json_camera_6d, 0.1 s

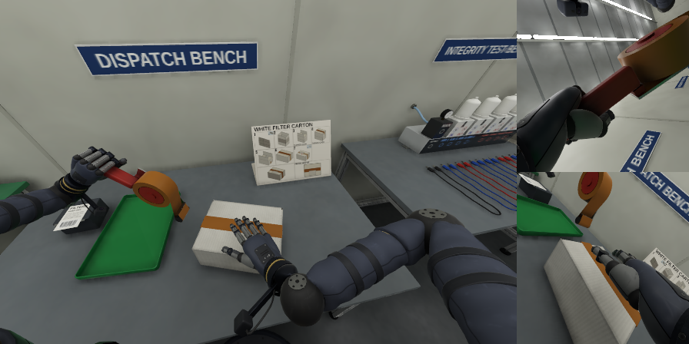R -25 240 492, -18 52 84, -50 -78 38, 39, tips 71 92 80, 25 141 100, 5 151 104, -17 145 98, -40 123 85. L -406 -58 516, 56 -70 43, -57 5 82, 0, tips 36 -65 102, 20 -35 73, 5 -34 71, -9 -30 67, -20 -30 65. Base. Head 7 41. Camera 1413, 0 -75 -66
{"right": {"position": [-0.025, 0.240, 0.492], "rotation": [-0.850, 0.350, -0.395, -0.497, -0.783, 0.376], "gripper": 0.039, "thumb": [0.071, 0.092, 0.080], "index": [0.025, 0.141, 0.100], "middle": [0.005, 0.151, 0.104], "ring": [-0.017, 0.145, 0.098], "little": [-0.040, 0.123, 0.085]}, "left": {"position": [-0.406, -0.058, 0.516], "rotation": [0.597, 0.711, 0.372, -0.570, 0.050, 0.820], "gripper": 0.000, "thumb": [0.036, -0.065, 0.102], "index": [0.020, -0.035, 0.073], "middle": [0.005, -0.034, 0.071], "ring": [-0.009, -0.030, 0.067], "little": [-0.020, -0.030, 0.065]}, "base": [0.000, 0.000, 0.000], "head": [0.120, 0.719]}

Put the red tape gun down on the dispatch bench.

{"right": {"position": [-0.025, 0.240, 0.491], "rotation": [-0.850, 0.349, -0.395, -0.496, -0.783, 0.375], "gripper": 0.096, "thumb": [0.057, -0.002, 0.115], "index": [0.022, 0.131, 0.106], "middle": [0.004, 0.133, 0.108], "ring": [-0.014, 0.136, 0.103], "little": [-0.034, 0.125, 0.084]}, "left": {"position": [-0.406, -0.059, 0.515], "rotation": [0.605, 0.709, 0.362, -0.564, 0.060, 0.824], "gripper": 0.000, "thumb": [0.034, -0.077, 0.093], "index": [0.021, -0.045, 0.054], "middle": [0.005, -0.043, 0.058], "ring": [-0.012, -0.042, 0.049], "little": [-0.023, -0.041, 0.046]}, "base": [0.000, 0.000, 0.000], "head": [0.120, 0.719]}
